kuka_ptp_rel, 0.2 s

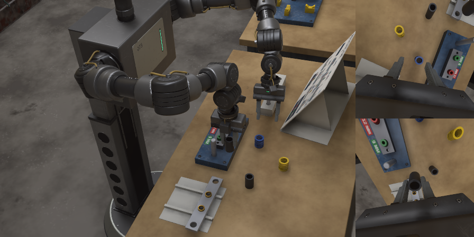R joints 108 18 -111 107 -71 12 -97, 498 -131 172, 1 0 -100, 100 8 1, 31. L joints 100 19 -108 93 -54 9 89, 569 59 150, 8 -34 -94, -98 -21 -1, 56. Torso joints 794. Base. Camera 967 -1171 1304, -41 63 -66, 88 47 -10

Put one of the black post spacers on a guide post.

R: PTP_REL {A1 1.52, A2 -2.25, A3 1.02, A4 7.73, A5 1.45, A6 -0.85, A7 9.86}
R: GRIP(26.9)
L: PTP_REL {A1 -2.37, A2 -0.82, A3 0.19, A4 -6.80, A5 3.49, A6 1.84, A7 -3.23}
